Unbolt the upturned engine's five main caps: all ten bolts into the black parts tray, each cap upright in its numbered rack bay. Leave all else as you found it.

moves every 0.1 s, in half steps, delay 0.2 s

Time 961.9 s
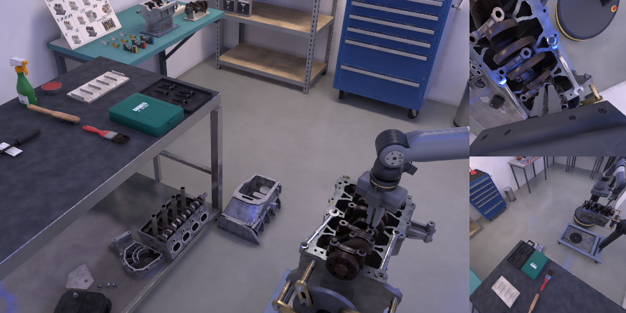C536 R591708460500600500547500412006e671623449

R502498502500608500500
R504498501500608500500
R504498501500610500500
R502500500500610500500
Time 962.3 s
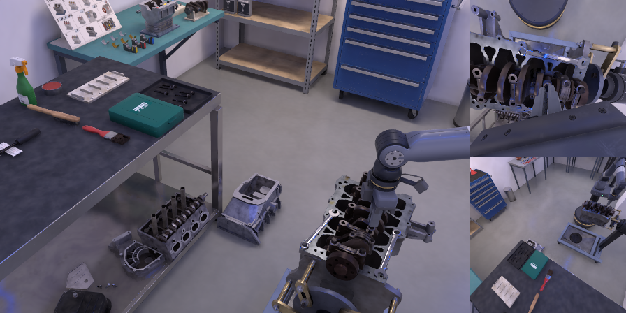C536 R591708460501600500478500403006e671623449

R502500500500608500500
R502498500500608500500
R502498500502610500500
R502498500502610500500
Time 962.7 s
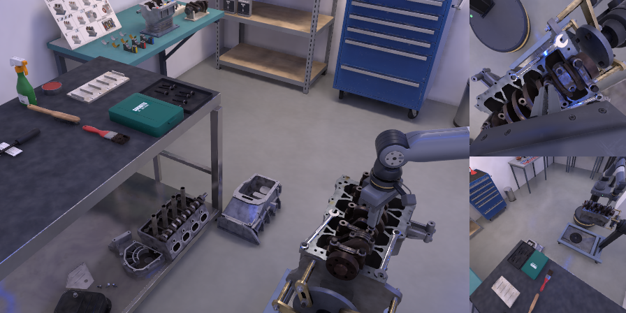C536 R591708460501600500409500459006e671623449

R502498500500610502500
R502498500500608502500
R504498501500610500500
R502498500500610500500
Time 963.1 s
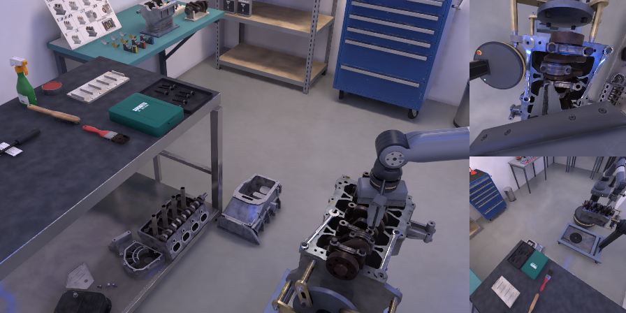C536 R591708460500600500404500529006e671623449

R502498500500608500500
R502498500500608500500
R502500500500602500500
R502504500500564500500
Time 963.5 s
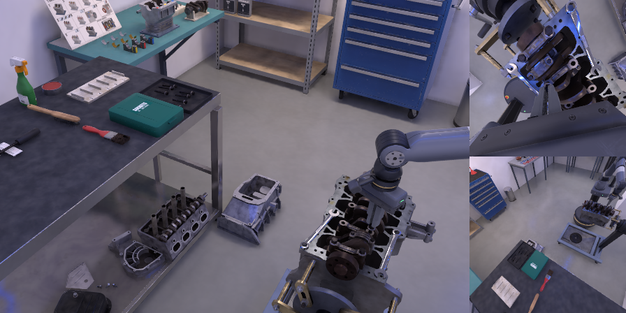C536 R591708460500600500456500590006e671623449

R502508500500524500500
R504512501
R504514501
R504514501500500500500
